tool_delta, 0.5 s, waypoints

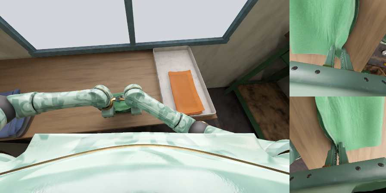R -47 587 216, -3 99 13, -13 -14 98, 7. L -180 590 195, 0 100 4, 13 4 -99, 15. Base. Head 0 64. Camera 1386, 0 90 44, 100 0 0

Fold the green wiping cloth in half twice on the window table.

R499501504500499500498 L499499502500500500493 B500500500
